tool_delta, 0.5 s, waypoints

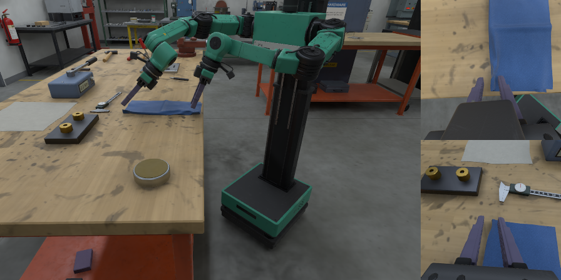R -311 348 902, -69 71 -13, -6 11 99, 26. L -57 350 895, -39 92 -3, -6 1 100, 27. Camera 1280, 1 49 87, 100 -1 0

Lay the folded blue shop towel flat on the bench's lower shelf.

R478506525494500506500 L484501530497501507500
